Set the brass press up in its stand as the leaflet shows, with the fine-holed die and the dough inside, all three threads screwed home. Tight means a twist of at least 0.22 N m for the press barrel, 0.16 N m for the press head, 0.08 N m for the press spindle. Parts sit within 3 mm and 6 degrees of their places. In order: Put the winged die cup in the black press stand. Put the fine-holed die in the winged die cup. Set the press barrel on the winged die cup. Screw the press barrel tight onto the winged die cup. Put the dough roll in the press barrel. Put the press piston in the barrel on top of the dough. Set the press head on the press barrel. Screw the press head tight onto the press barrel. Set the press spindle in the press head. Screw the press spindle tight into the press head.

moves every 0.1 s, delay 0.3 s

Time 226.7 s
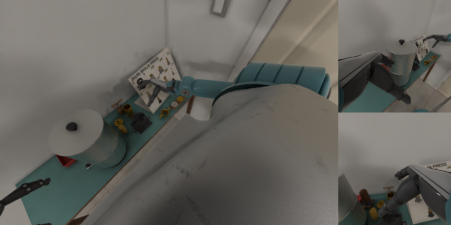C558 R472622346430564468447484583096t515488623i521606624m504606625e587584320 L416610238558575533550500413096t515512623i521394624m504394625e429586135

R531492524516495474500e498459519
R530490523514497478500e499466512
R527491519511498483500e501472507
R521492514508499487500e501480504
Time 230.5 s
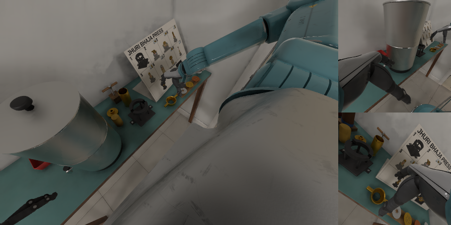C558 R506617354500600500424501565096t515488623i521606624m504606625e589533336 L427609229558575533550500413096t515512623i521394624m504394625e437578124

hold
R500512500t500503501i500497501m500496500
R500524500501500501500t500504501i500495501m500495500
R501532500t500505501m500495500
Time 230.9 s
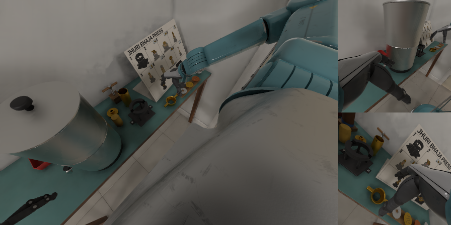C558 R506617354500600500424501565096t515488623i521606624m504606625e589534336 L427609229558575533550500413096t515512623i521394624m504394625e437578124

R501534500t500505500i500494500m500495500
R500534500t500504501i500498501m500499500
R500533500t500515502i500491501m500495500
R500527500t500503500i500498500m500499500
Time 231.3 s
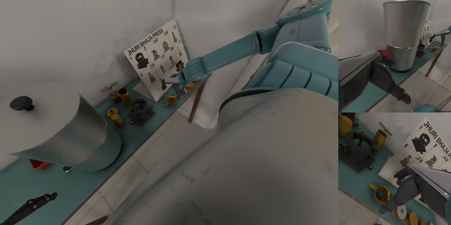C558 R506627354499600500424499565093t515493624i521600625m504601625e589542336 L427609229558575533550500413096t515512623i521394624m504394625e437578124

R500520500500499500500t500510501i500493500m500496500
R500511500t500494499i500504499m500499500
Rm499500500
R500501500m500501500
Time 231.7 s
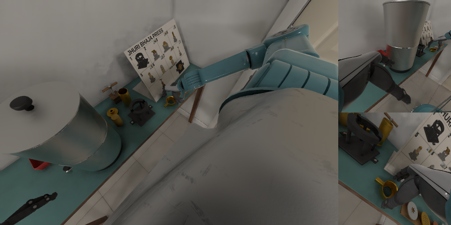C558 R506640354499600500424499565079t515502625i521594626m504597625e589554335 L427609229558575533550500413096t515512623i521394624m504394625e437579124

Rt500499499i500498500m500497500
Rt500506500i500492500m500491500
Rt500510500i500489500m500488500
Rt500511500i500489500m500488500
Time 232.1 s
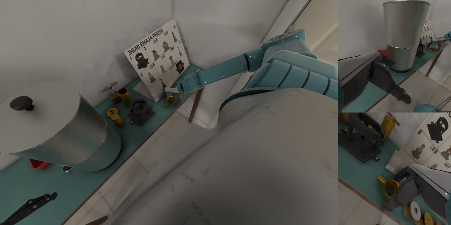C558 R506642354499600500424499565084t515498625i521597626m504597625e588557334 L427610229558575533550500413096t515512623i521394624m504394625e437578124

Rt500510500i500489500m500488500
Rt500509500i500489500m500490500
Rt500504500i500496500m500501500
Rt500512499i500493499m500497499
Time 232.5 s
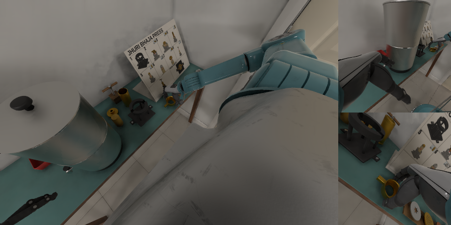C558 R506642354500600500424499565060t515508625i521584626m504583625e588557334 L427610229558575533550500413096t515512623i521394624m504394625e437578124

Rt501528495i499484497m500492497
Rt503539490i499476494m501486496
hold
Rt503539489i499473493m501483496
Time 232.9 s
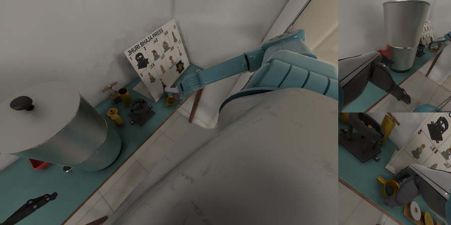C558 R506642354500600500424500565054t515511625i521580626m504580625e588557334 L427610229558575533550500413096t515512623i521394624m504394625e437579124

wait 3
Rt503537491i500475495m500485497
R499492500t503535492i500477495m500486497
R498478499t502533492i499478495m501487497
R491466495t502532493i499479496
R481460489500499500500t502530494i499480496m501488497
R470461485500498500500i499481496
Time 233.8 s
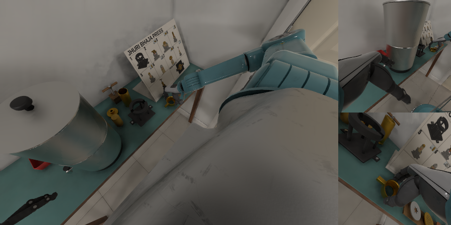C558 R506641354500600500424500565052t515512625i522579625m504579625e588556334 L427610229558575533550500413096t515512623i521394624m504394625e437578124

R463465483t502529494
R459470482
R458474480t502531493i499480496m500488497
R457477477t503533493i499479496m500487497
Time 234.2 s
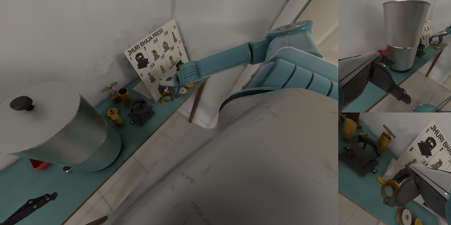C558 R499626350500600500423499564052t515512625i522579625m504579625e587553336 L427610229558575533550500413096t515512623i521394624m504394625e437579124

R457480475t503534492i499478495
R458488476
R462499481500501499500
R472510488500502500500
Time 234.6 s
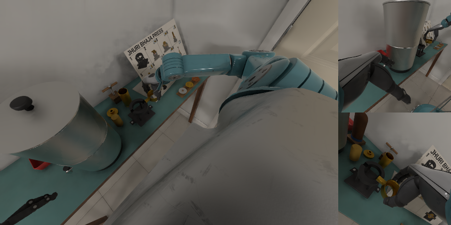C558 R482614342500600500423500563052t515512624i522578625m504579625e573573337 L427610229558575533550500413096t515512623i521394624m504394625e437578124

R486517495
R497516499
R500509500500500500500
R500502500
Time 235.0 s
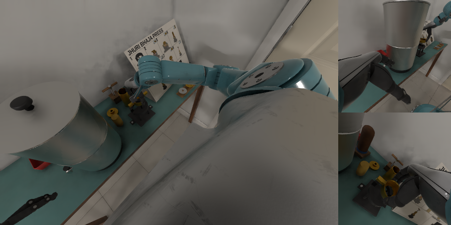C558 R466613334500600500423500564052t516512624i522578625m504579625e554585336 L427610229558575533550500413096t515512623i521394624m504394625e437578124

hold
hold
hold
R500500500
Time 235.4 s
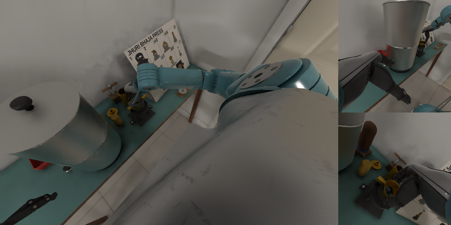C558 R465618333500600500424500565052t516512624i522578625m504579625e553587334 L427610229558575533550500413096t515512623i521394624m504394625e437578124

R501501499500501500500
R501503499
R500504500
R500505500
R500505500
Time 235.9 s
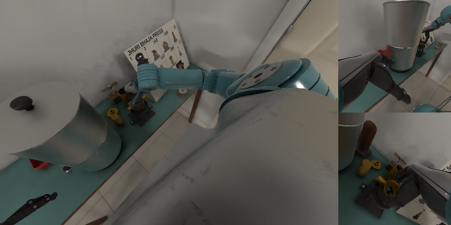C558 R465618333500600500424500565052t516512624i522578625m504579625e554587334 L427610229558575533550500413096t515512623i521394624m504394625e437579124

R500505500
R500504500
R500504500
R500505500t502526496i499484497m501490498
